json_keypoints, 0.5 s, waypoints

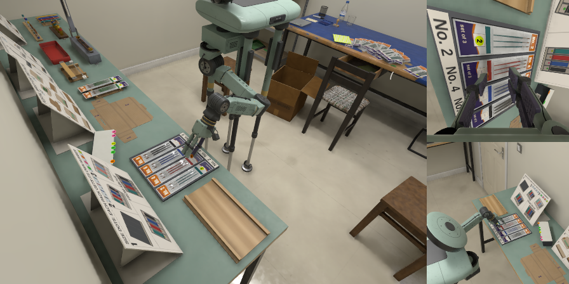R 638 389 57, 58 2 -82, 82 3 58, 42. Base. Camera 1064 1004 851, -48 -53 -70, -78 62 6
{"arm": {"points": [569.1, 386.9, 155.2, 613.0, 387.9, 39.3, 663.8, 389.6, 75.3]}, "base": [0.0, 0.0, 0.000]}

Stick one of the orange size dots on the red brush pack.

{"arm": {"points": [562.2, 389.3, 144.0, 616.8, 389.2, 35.7, 645.7, 389.8, 56.0]}, "base": [0.0, 0.2, 0.000]}
